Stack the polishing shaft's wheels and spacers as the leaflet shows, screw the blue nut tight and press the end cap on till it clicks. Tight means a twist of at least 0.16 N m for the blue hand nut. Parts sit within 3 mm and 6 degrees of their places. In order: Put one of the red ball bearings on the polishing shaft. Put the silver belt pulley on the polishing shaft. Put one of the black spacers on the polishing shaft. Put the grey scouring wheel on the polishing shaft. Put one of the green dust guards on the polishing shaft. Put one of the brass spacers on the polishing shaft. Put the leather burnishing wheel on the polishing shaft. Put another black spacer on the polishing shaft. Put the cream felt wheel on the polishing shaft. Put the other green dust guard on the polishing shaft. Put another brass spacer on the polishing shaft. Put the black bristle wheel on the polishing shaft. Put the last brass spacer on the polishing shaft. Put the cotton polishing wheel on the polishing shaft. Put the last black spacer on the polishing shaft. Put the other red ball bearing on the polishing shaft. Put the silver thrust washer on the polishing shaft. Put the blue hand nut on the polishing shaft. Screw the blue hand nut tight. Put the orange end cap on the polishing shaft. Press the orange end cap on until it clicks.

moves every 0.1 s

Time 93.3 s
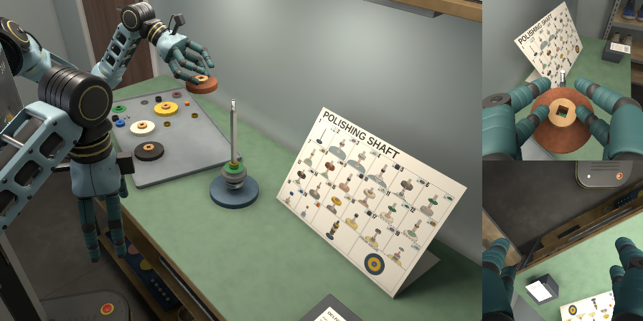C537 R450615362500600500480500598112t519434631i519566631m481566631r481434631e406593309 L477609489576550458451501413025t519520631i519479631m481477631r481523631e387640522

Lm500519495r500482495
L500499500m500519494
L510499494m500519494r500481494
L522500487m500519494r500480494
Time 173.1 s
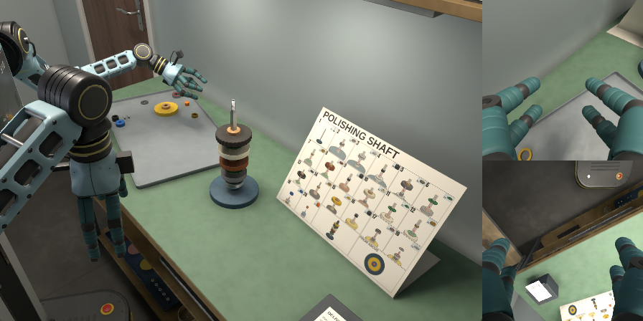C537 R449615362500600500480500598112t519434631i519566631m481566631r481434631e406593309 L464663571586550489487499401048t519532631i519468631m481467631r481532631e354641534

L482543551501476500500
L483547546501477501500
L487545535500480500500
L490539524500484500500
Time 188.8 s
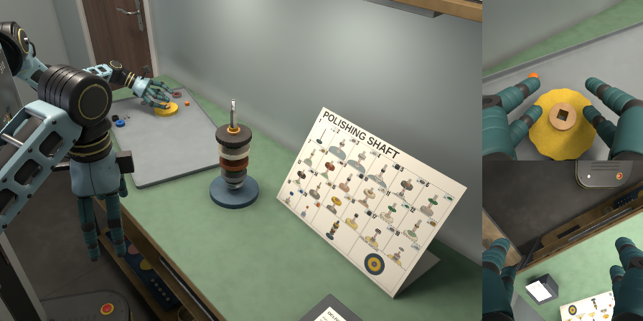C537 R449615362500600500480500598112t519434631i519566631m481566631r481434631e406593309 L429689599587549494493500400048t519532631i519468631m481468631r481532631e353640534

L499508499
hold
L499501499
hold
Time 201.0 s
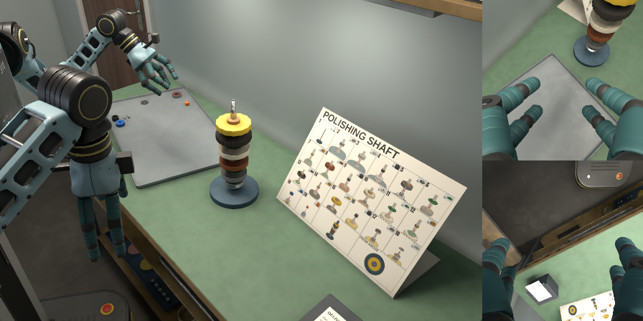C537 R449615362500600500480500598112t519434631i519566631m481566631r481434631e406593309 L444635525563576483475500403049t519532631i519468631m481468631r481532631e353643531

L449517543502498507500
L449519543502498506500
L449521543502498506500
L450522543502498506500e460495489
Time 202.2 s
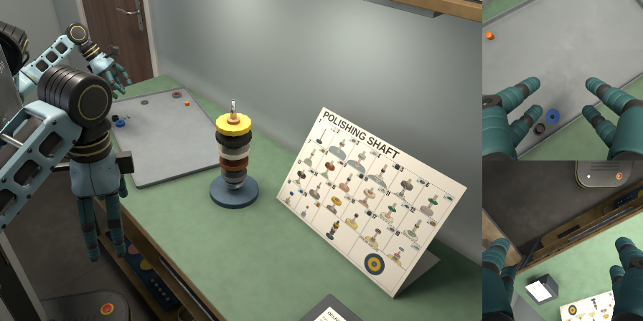C537 R449615362500600500480500598112t519434631i519566631m481566631r481434631e406593309 L396661567553585494490499401049t519532631i519468631m481468631r481532631e323643516

L464545537501486503500
L468549535501484503500
L474547530501483502500
L481542523501484502500
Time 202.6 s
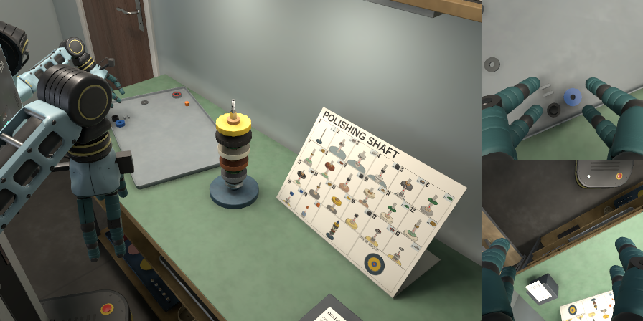C537 R449615362500600500480500598112t519434631i519566631m481566631r481434631e406593309 L386677579551586503507499400049t519533631i519468631m481468631r481532631e321644512

L488530515501488501500
L494517507
L497507503
hold
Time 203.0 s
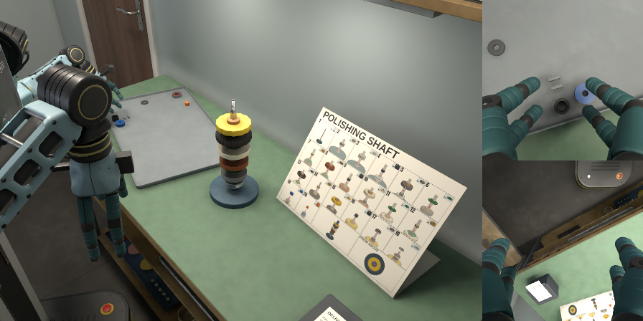C537 R449615362500600500480500598112t519434631i519566631m481566631r481434631e406593309 L384683581550586508515500401049t519533631i519468631m481468631r481532631e322646510

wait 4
L500500499
hold
hold
hold
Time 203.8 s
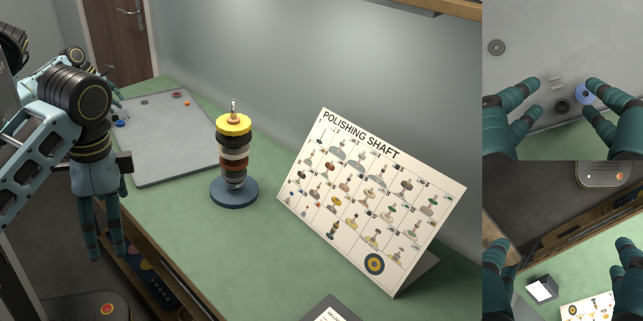C537 R449615362500600500480500598112t519434631i519566631m481566631r481434631e406593309 L384683581550586508515500401049t519533631i519468631m481468631r481532631e322646510

L499509500t500495500i500505500m500505500r500495500
L499517501
L499525501t500495500i500505500m500505500r500495500
L499526501t500498500i500502500m500502500r500498500
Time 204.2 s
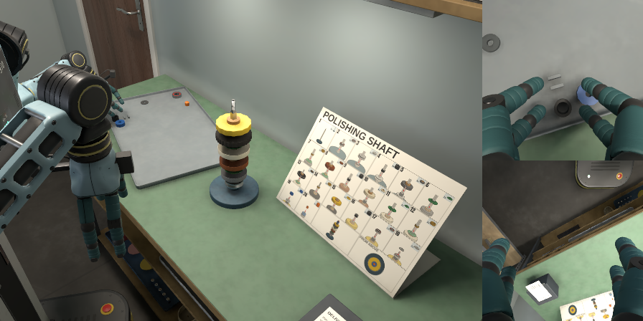C537 R449615362500600500480500598112t519434631i519566631m481566631r481434631e406593309 L384689582550586508515500401039t519528631i519472631m481472631r481528631e323646509

L499523500t500491498i500513497m500513497r500487497
L499518500t500497500i500503500m500503500r500497500
L499511499t500491498i500514496m500514496r500486496
L499505500t500502501i500497501m500497501r500503501
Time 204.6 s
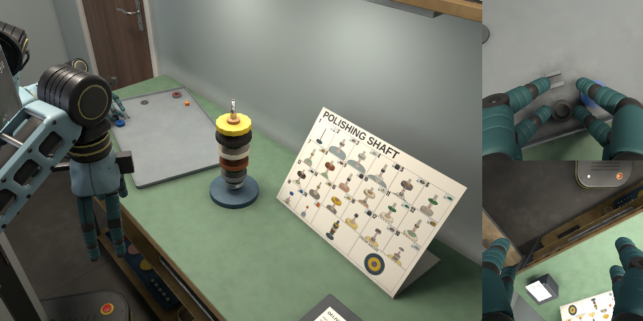C537 R449615362500600500480500598112t519434631i519566631m481566631r481434631e406593309 L384695582550586508515500401023t519520630i519481629m481481630r481519630e324647508

Lr500504501
Lm500494502r500507502
Lr500504501
Lt500495500i500504500m500505500r500495500
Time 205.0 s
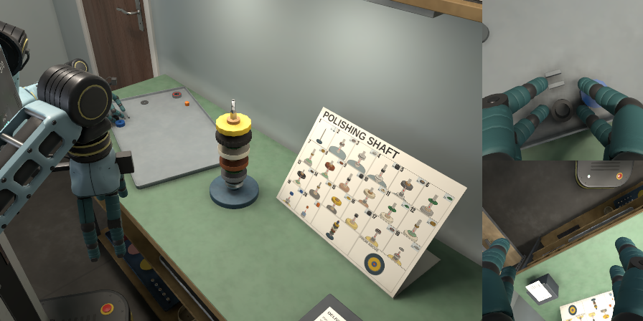C537 R449615362500600500480500598112t519434631i519566631m481566631r481434631e406593309 L384695582550586508515500401032t519524631i519476631m481476631r481525631e324648508

L499500500r500494500
L499501500t500495500i500505500
Lt500495500i500505500m500505500r500494500
L500500500t500499500i500501500m500501500r500498500
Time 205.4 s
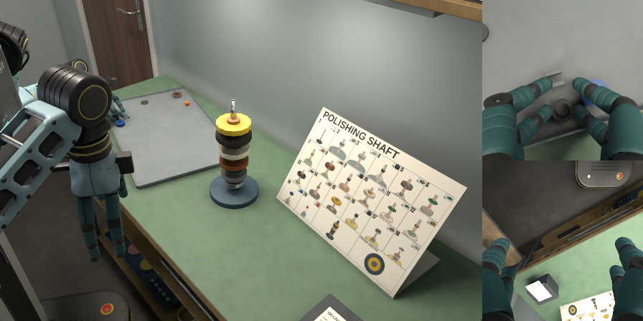C537 R449615362500600500480500598112t519434631i519566631m481566631r481434631e406593309 L384695582550586508515500401019t519517631i519482631m481481631r481519632e324648508

Lt500497499i500504499m500506498r500493498
L500500500t500495498i500508497m500510496r500489496
hold
hold
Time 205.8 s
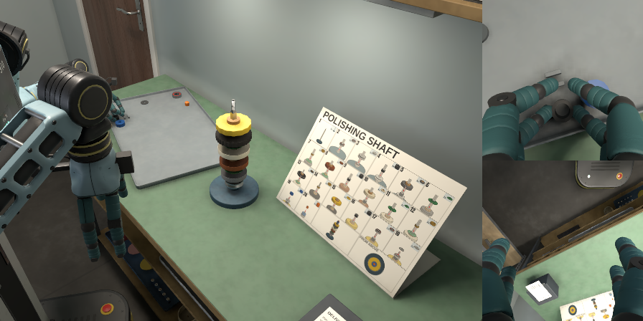C537 R449615362500600500480500598112t519434631i519566631m481566631r481434631e406593309 L384695582550587508515500401008t519513629i519489629m481482631r481518631e324648508

Li500502499
L499499500
L499496500
L499491500
L499484500
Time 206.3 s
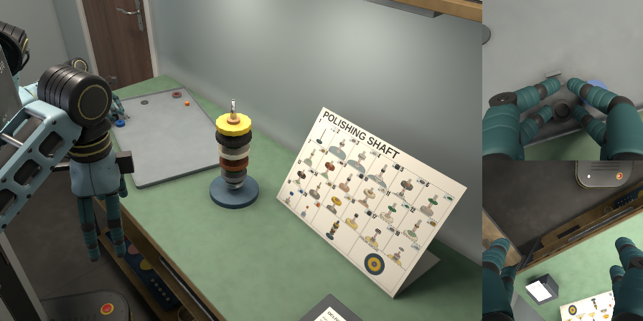C537 R449615362500600500480500598112t519434631i519566631m481566631r481434631e406593309 L384694582550587508515500401006t519512629i519490628m481482631r481518631e324647508

L500476499
L502463497500503500500
L506451492500507499500
L513442486500512499500
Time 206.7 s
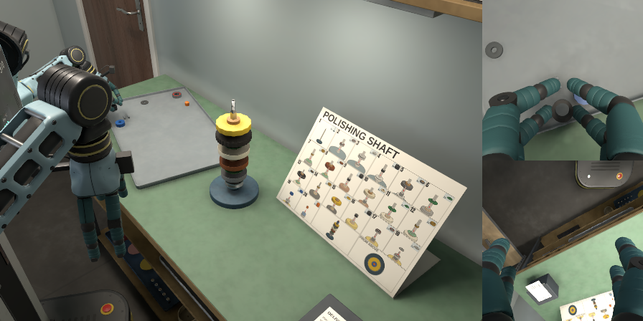C537 R449615362500600500480500598112t519434631i519566631m481566631r481434631e406593309 L385681580550586506511501401006t519512629i519490628m481482631r481518631e322646510

L521440480500514499500
L529444473499515499500
L535449468499516498500
L539454463499516498500
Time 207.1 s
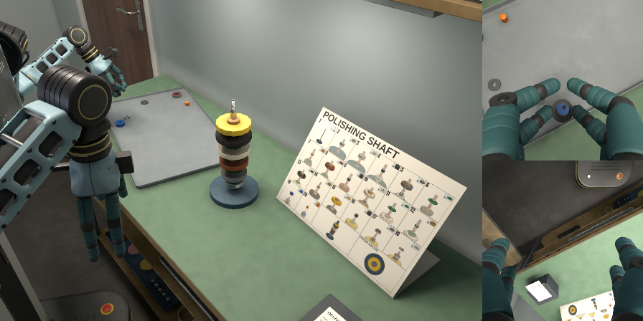C537 R449615362500600500480500598112t519434631i519566631m481566631r481434631e406593309 L395662571551586498494501400006t519512629i519490628m481482631r481518631e322643516

L541458460499516498500
L543462458499515498500e515494524
L544464456499515498500e516491526
L543466455499514498500e512484531
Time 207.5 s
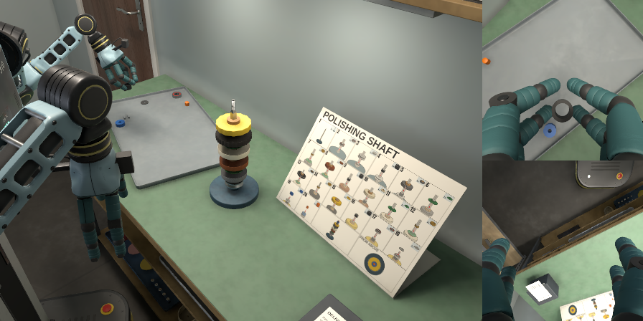C537 R449615362500600500480500598112t519434631i519566631m481566631r481434631e406593309 L410649557551585489477501403006t519512629i519490628m481482631r481518631e327641524

L543467454499513498500e515481533
L542468452498513498500e520481533
L542468451498513498500
L542468451498512498500
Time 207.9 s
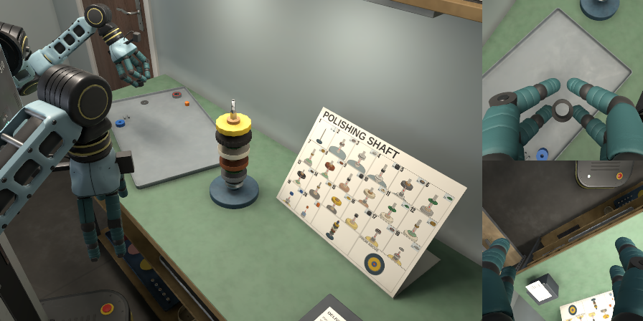C537 R449615362500600500480500598112t519434631i519566631m481566631r481434631e406593309 L424639541550585480463500407006t519512629i519490628m481482631r481518631e333635535

L542468451499511498500
L542469450499510498500
L541469450499510498500
L541469450499509498500
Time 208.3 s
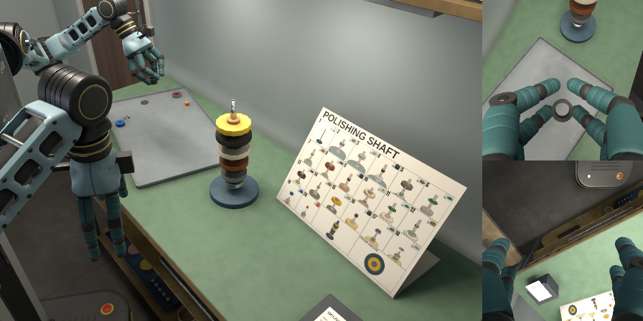C537 R449615362500600500480500598112t519434631i519566631m481566631r481434631e406593309 L439629524547584475452500412006t519512629i519490628m481482631r481518631e347624547

L541470451499507499500e550458522
L542472453499505499500e562476507
L545473453499504499500
L548475452499503499500
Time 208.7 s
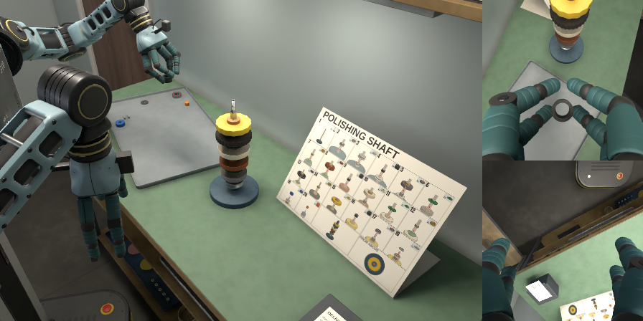C537 R449615362500600500480500598112t519434631i519566631m481566631r481434631e406593309 L454620508545585472447500415006t519512629i519490628m481482631r481518631e367614551

L550478451500502500500
L552482453501499501500
L552486456502497501500
L547491463502496501500
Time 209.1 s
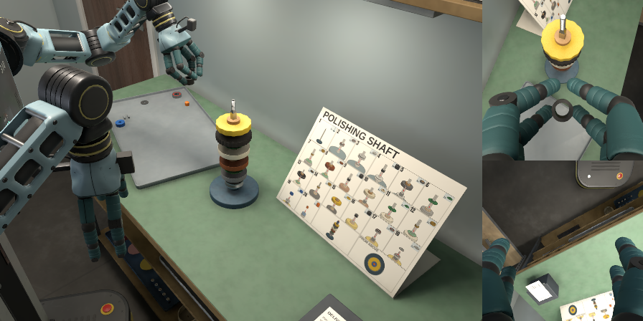C537 R450615362500600500480500598112t519434631i519566631m481566631r481434631e406593309 L472614493543586473448499415006t519512629i519490628m481482631r481518631e392614540

L538495471502495501500
L523498483
L511499492
hold
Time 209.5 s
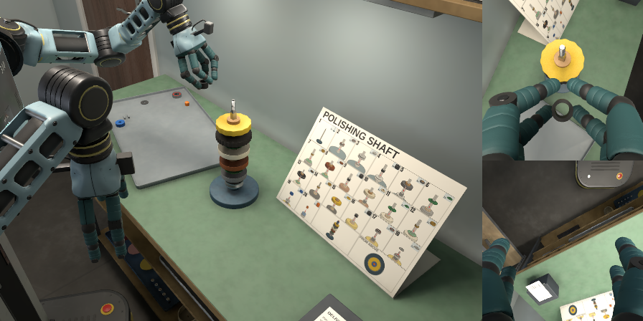C537 R450615362500600500480500598112t519434631i519566631m481566631r481434631e406593309 L480614487543587476451500413006t519512629i519490628m481482631r481518631e403611533

hold
L499499501
hold
hold
L509500495
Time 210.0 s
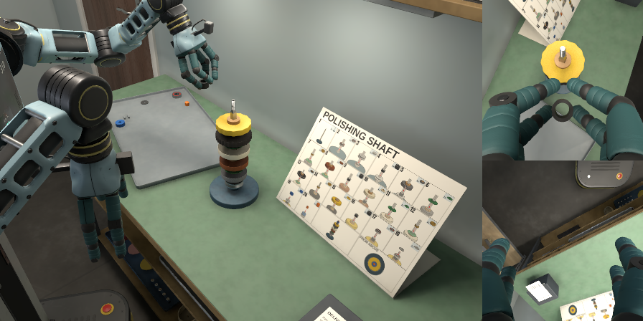C537 R449615362500600500480500598112t519434631i519566631m481566631r481434631e406593309 L480614487544587476451500413006t519512629i519490628m481482631r481518631e403611533

L520500489
L533501481
L539501476
L538501477500500499500
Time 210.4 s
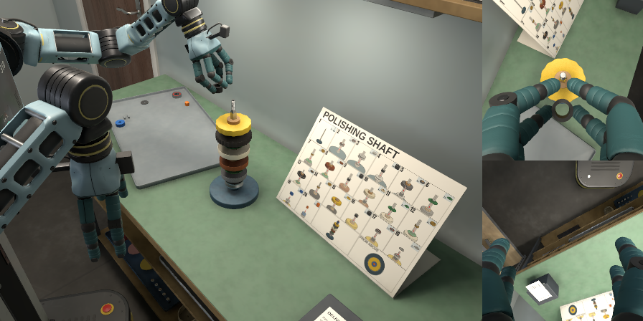C537 R450615362500600500480500598112t519434631i519566631m481566631r481434631e406593309 L491614481543587476451500413006t519512629i519490628m481482631r481518631e409608526

L531501481
L521503487
L512504493
L506507497
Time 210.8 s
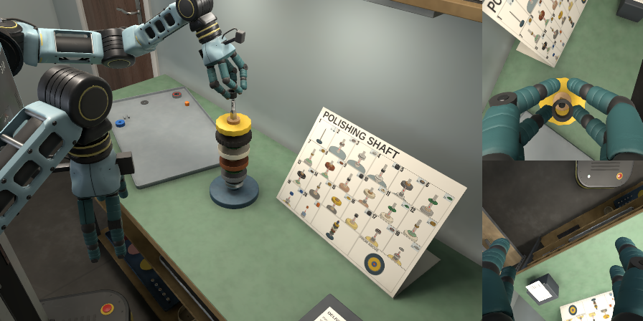C537 R449615362500600500480500598112t519434631i519566631m481566631r481434631e406593309 L499615477543587476451500413006t519512629i519490628m481482631r481518631e414606519

L502510499
L500516500
L499521500
L498526501
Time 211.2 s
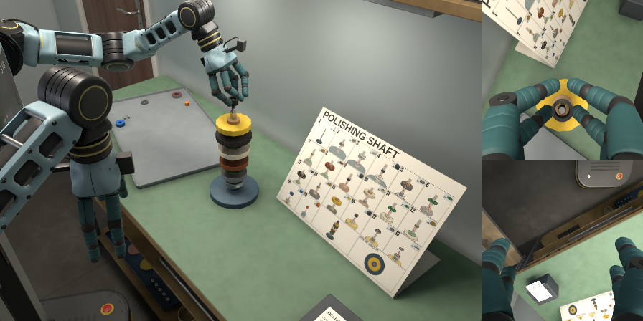C537 R449615362500600500480500598112t519434631i519566631m481566631r481434631e406593309 L499621476544587476451500413006t519512629i519490628m481482631r481518631e414608519

L498528501
L498525501
L498521501
L498512501
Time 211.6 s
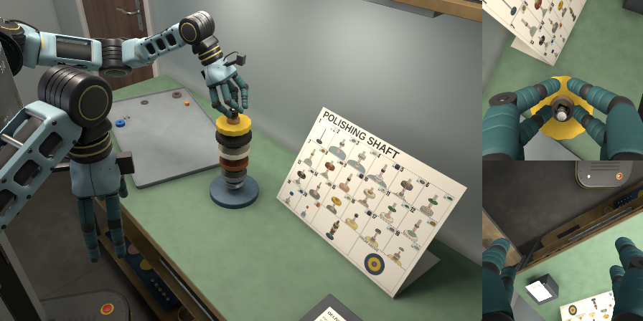C537 R449615362500600500480500598112t519434631i519566631m481566631r481434631e406593309 L499630476544587476451500413006t519512629i519490628m481482631r481518631e412613519

L498506501
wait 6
L498499501
hold
hold
hold
hold
L499500501t500501500r500491497
Lt500506501i500494502m500503499r500497499
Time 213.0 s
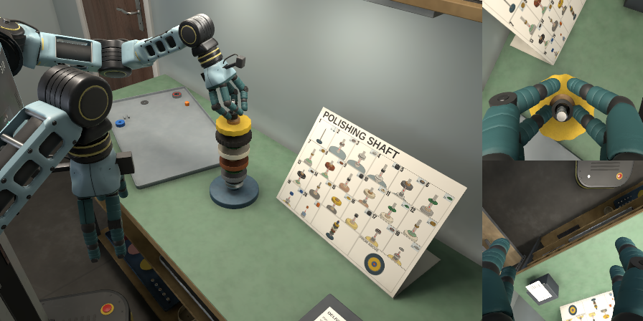C537 R449615362500600500480500598112t519434631i519566631m481566631r481434631e406593309 L499630476544587476451500413006t519512629i519490628m481482631r481518631e411614520

L499501501t500515502i500484503m500492500r500508500
Lt500520502i500477503m500484501r500516500
Lt500516501m500484501r500516500
L497499502m500489500r500511500
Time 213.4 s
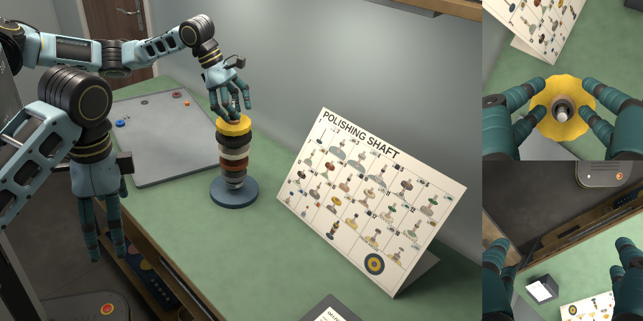C537 R449615362500600500480500598112t519434631i519566631m481566631r481434631e406593309 L499631477544587476451500413044t519531631i519471631m481470632r481530631e411614520

L490496505r500505500
L481493511
L470491522499500499500e480504527
L461492534i500499500
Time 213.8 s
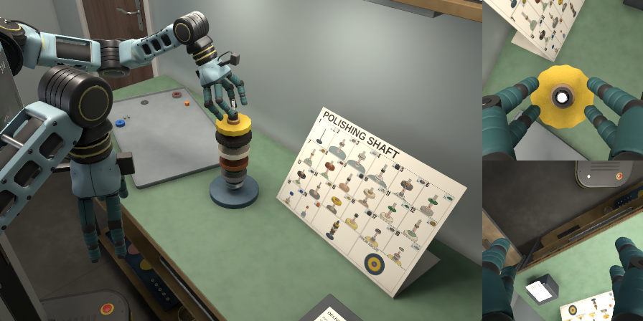C537 R450615362500600500480500598112t519434631i519566631m481566631r481434631e406593309 L494629479544586476451500413052t519534631i519466631m481465631r481534631e408615524

L456493544498500498500
L454494551498499498500
L456495556498498497500
L458495559498498496500
